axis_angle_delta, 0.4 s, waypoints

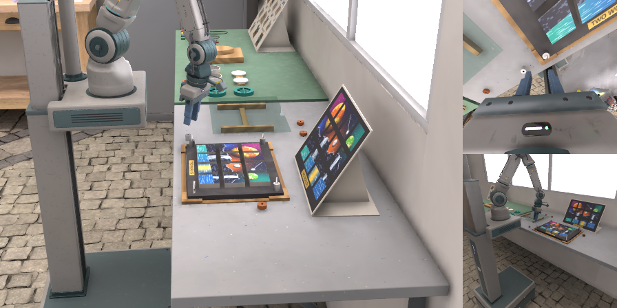R 310 -161 102, -17 11 -98, -53 -85 0, 34. Base. Camera 228 -2016 822, 10 90 -41, 99 -11 0

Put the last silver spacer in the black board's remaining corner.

position: -0.5 6.3 -3.1; rotation: 0.61 0.77 0.17 0.2
base: 0.0 0.0 0.0
